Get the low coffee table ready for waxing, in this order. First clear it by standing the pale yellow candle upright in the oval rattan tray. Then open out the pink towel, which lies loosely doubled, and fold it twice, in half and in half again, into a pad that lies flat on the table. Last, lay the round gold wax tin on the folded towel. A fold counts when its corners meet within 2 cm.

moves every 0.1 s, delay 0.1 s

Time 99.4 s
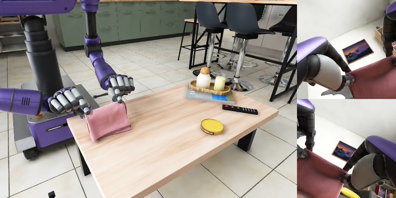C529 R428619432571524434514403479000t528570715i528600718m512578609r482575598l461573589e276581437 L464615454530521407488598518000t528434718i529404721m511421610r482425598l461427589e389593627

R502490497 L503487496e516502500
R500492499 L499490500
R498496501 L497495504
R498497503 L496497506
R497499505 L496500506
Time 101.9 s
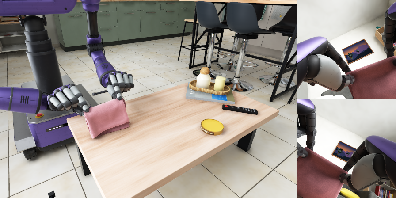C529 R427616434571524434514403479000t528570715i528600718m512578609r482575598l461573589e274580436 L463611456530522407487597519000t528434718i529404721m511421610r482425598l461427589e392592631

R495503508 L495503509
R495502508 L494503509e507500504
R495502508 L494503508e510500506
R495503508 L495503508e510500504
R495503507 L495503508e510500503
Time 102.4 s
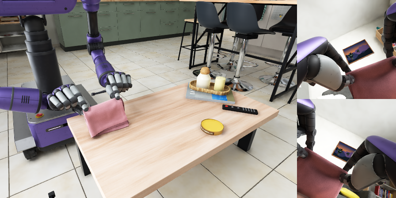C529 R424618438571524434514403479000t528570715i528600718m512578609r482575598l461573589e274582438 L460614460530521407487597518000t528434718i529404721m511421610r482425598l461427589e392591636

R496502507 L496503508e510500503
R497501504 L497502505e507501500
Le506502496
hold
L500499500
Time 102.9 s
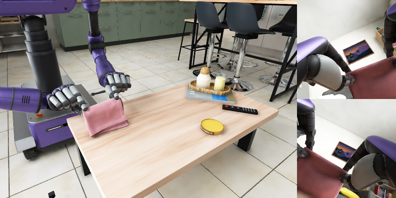C529 R423619440571524434514403479000t528570715i528600718m512578609r482575598l461573589e273582439 L459615462530521407487598518000t528434718i529404721m511421610r482425598l461427589e394590639

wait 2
L500498499
R502496497 L505495493
R505494493 L509491487
R505493492 L509491486
R503495494 L507493489501500500500
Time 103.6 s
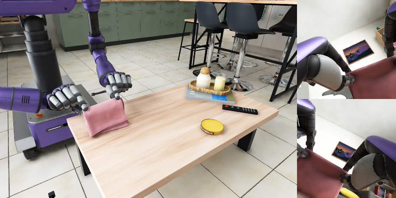C529 R424618438571524434514403479000t528570715i528600718m512578609r482575598l461573589e273582438 L461613459530521407487598518000t528434718i529404721m511421610r482425598l461427589e395591637

R502496496 L506495492
R503497497 L505496493501500500500
R501499499 L503499496
R499501501 L501502500501500500500
R498503502 L499504502
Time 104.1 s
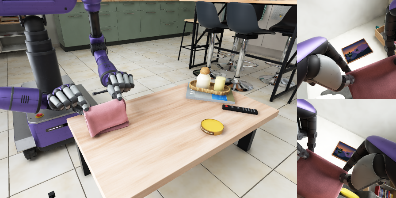C529 R426617436571524434514403479000t528570715i528600718m512578609r482575598l461573589e274581437 L464612454529523407487597520000t528434718i529404721m511421610r482425598l461427589e398592634

R498503503 L499504502501499501500
R497504504 L497506504501499501500
R496505506501500500500 L495508507502500502500
R495506507 L495509509503500502500
R495505507501500501500e502502503 L495508508503500501500
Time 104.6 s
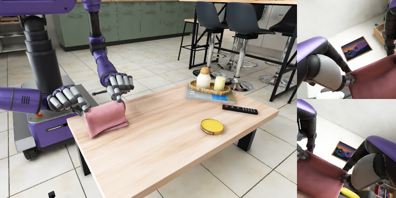C529 R424619437571524434514403479000t528570715i528600718m512578609r482575598l461573589e273582439 L463615456529526408485596523000t528434718i529404721m511421610r482425598l461427589e397591636

R497503504 L496504505
L499501502500500500500
hold
hold
hold
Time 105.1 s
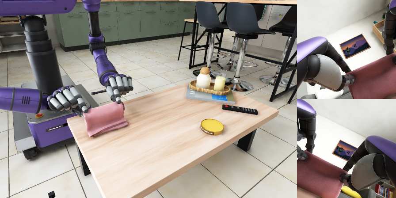C529 R423621439571526435514404478000t528570715i528600718m512578609r482575598l461573589e273582439 L462618458529529409484595525000t528434718i529404721m511421610r482425598l461427589e396590638

hold
L499499501499500500500
R500497500 L499496502496500498500
R500494500499500499500 L499494502492500495500
R500492499498500499500 L499492501490500493500e514507483
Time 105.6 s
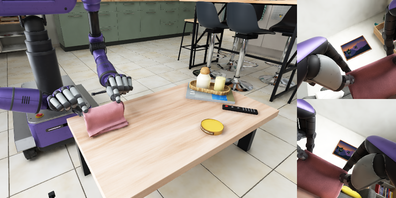C529 R423621439571526435514404478000t528570715i528600718m512578609r482575598l461573589e273582439 L461617459530525408486597521000t528434718i529404721m511421610r482425598l461427589e396591637

R501493499 L499493500490500493500e523507484
R501494499 L499494501490500493500e529506484
R500495500 L499496501489501493500e532506481
R500495500 L500497501489501493500e534507478
R500495499 L500497500489501493500e535506476
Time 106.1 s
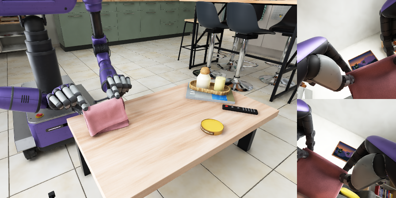C529 R424618438571525434514403479000t528570715i528600718m512578609r482575598l461573589e273581438 L461613460532502405498600502000t528434718i529404721m511421610r482425598l461427589e404593631

R500495499 L499496500489501493500e535505474
R500495499 L500496500491501493500e532504474
R499499500500500500500 L499498501499500500500
hold
hold
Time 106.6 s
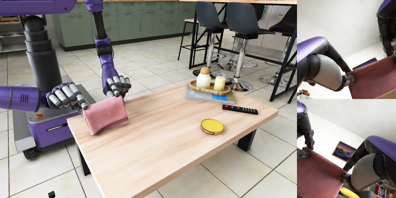C529 R424617438571525434515403479000t528570715i528600718m512578609r482575598l461573589e272581437 L461612460533493406504600493000t528434718i529404721m511421610r482425598l461427589e412594626

R500498501 L500497500
hold
hold
hold
hold
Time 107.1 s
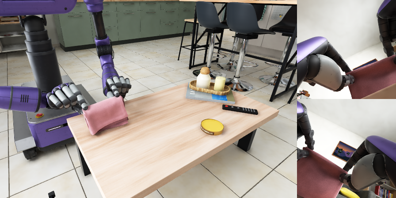C529 R424617438571525434514403479000t528570715i528600718m512578609r482575598l461573589e273581437 L461611460533491406504600492000t528434718i529404721m511421610r482425598l461427589e413595624

hold
hold
hold
hold
hold
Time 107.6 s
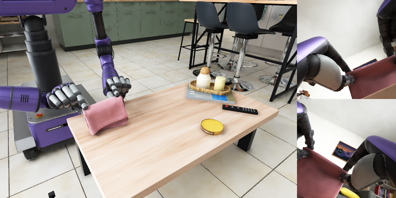C529 R424617438571525434514403479000t528570715i528600718m512578609r482575598l461573589e273581437 L461611460533491406504600492000t528434718i529404721m511421610r482425598l461427589e413595624

hold
hold
hold
hold
hold
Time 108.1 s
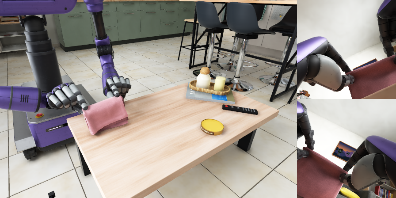C529 R424617438571525434514403479000t528570715i528600718m512578609r482575598l461573589e273581437 L461611460533491406504600492000t528434718i529404721m511421610r482425598l461427589e413595624

hold
hold
L500500501501501500500
R500501501 L500502500503501501500e512499503
R500502501 L501503500504501502500
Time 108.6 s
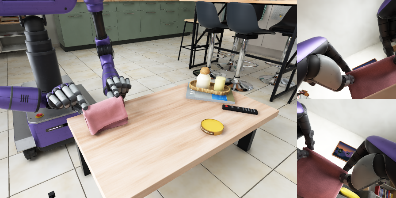C529 R424617438571525434514403479000t528570715i528600718m512578609r482575598l461573589e273581437 L461612460532493406503600493000t528434718i529404721m511421610r482425598l461427589e413595625

R500503501 L501503500504501502500
R499503501 L500502500504500502500
R499503501 L499504500504500503500
R499503501 L499504501504500503500
R500503501501500500500 L500504501504500502500
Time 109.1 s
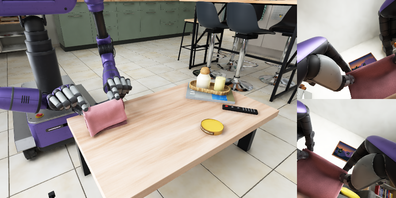C529 R424619438571525434514403479000t528570715i528600718m512578609r482575598l461573589e273582438 L461615459531502405498600501000t528434718i529404721m511421610r482425598l461427589e415593630

R499503501 L500502500503500502500
R499501500 L500500500502500501500
L500500501
hold
hold
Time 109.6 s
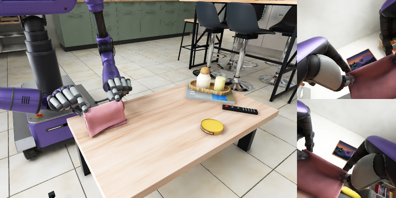C529 R424620438571525435514403478000t528570715i528600718m512578609r482575598l461573589e273582439 L461616459531507405496600506000t528434718i529404721m511421610r482425598l461427589e414593633

hold
hold
L501499500
hold
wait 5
R500497500499500500500 L500495500502500502500
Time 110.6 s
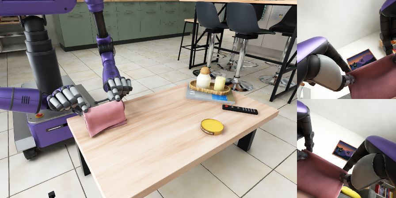C529 R424620438571525435514403478000t528570715i528600718m512578609r482575598l461573589e273582439 L461616459531507405496600506000t528434718i529404721m511421610r482425598l461427589e414593633

R500494500 L500491499505500503500
R500493500499500499500 L500488500506499503500
R500493500499500499500 L500489501506499503500
R501494499 L499491501504500503500
R501494498 L500492500502500502500
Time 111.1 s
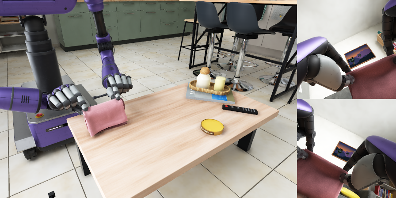C529 R424618438571524434513403479000t528570715i528600718m512578609r482575598l461573589e273582438 L462613458531517406491599515000t528435718i529404721m511421610r482425598l461427589e412591639

R501496499 L500494500502500502500
R500496499 L500494500502500501500
L500495500
R500498500
hold
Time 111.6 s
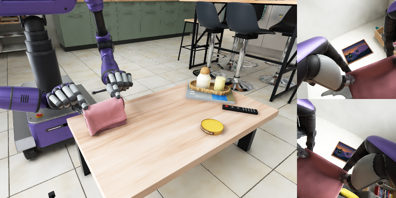C529 R424616437571524434513403479000t528570715i528600718m512578609r482575598l461573589e273581437 L462611458530522407488597520000t528435718i529404721m511421610r482425598l461427589e411589642

hold
hold
hold
hold
hold
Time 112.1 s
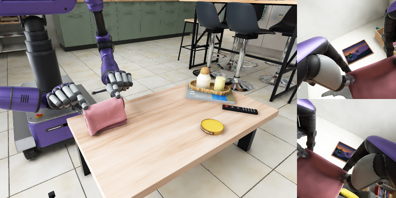C529 R425616437571524434513403479000t528570715i528600718m512578609r482575598l461573589e273581437 L462611458530522407488597519000t528435718i529404721m511421610r482425598l461427589e411590642

hold
hold
hold
hold
hold
